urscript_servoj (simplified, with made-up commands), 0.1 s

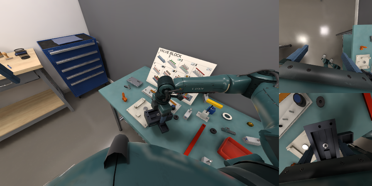R joints 79 48 -95 121 -103 83 -24, 368 -165 946, 0 0 -100, -99 -15 0, 76. L joints -2 119 17 110 -69 81 -134, 404 400 1209, 24 8 -97, 34 -94 0, 110. Torso joints 462. Base. Head -10 45. Camera 110 -14 1393, 70 -12 -71, -17 -98 0
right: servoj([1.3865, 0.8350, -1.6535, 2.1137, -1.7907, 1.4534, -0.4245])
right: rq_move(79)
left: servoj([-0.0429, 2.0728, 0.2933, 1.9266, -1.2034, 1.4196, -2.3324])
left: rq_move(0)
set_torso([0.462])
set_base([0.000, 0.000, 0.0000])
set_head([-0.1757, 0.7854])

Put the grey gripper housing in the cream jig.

right: servoj([1.3861, 0.7588, -1.6024, 1.9877, -1.7594, 1.4850, -0.1225])
right: rq_move(102)
left: servoj([-0.0397, 2.0695, 0.2909, 1.9282, -1.2053, 1.4201, -2.3326])
set_base([0.000, 0.000, -0.0001])
